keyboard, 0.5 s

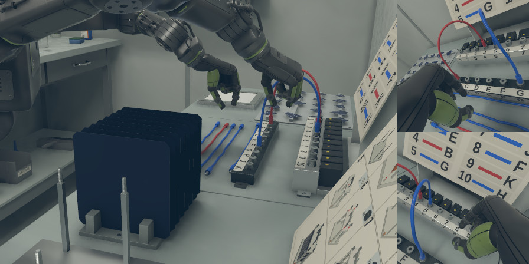R 186 226 936, 7 93 36, 99 -2 -14, 8, tips 15 31 124, 15 64 125, 7 44 73, -10 40 66, -22 39 59. L 80 270 1098, 22 98 -3, -90 19 -38, 8, tips 15 -30 124, 15 -63 126, 7 -43 74, -10 -40 66, -22 -40 58. Base. Camera 391, 1 31 95, 100 -2 0

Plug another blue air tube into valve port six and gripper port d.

R> a118 f6 w4 k13 e3 j3 middle 0 0 1 L> a44 r16 w80 i22 e11 j5 little 1 1 1
